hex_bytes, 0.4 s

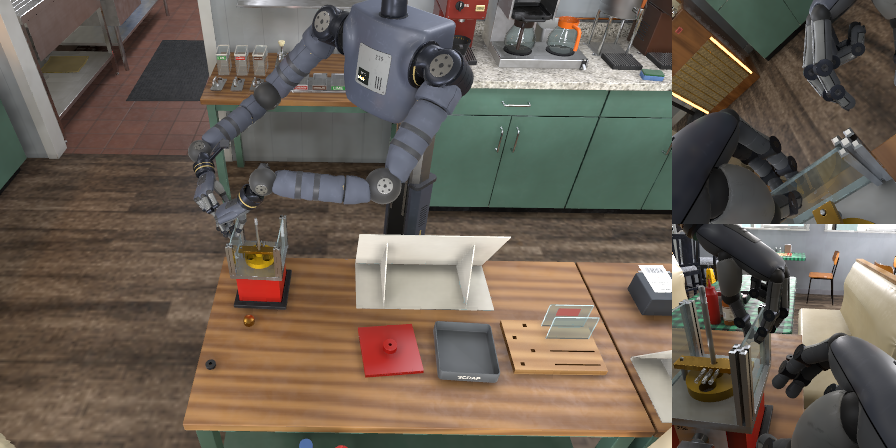R -324 1001 1220, 56 74 -37, -23 -28 -93, 41, tips 15 19 124, 24 75 125, 6 75 125, -10 40 66, -21 39 60. L -283 983 1103, 0 100 -1, 100 0 -7, 0, tips 14 -37 124, 24 -51 125, 4 -51 125, -10 -43 56, -22 -42 50. Base. Camera 2000, 1 65 76, 100 -1 0

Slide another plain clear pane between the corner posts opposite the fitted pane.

80080080080080080092C800800800800800800800800800800800800800800800800800800800800800D3F7FE88A8057FF7638017FE75680480381D8357FA80D835800800800
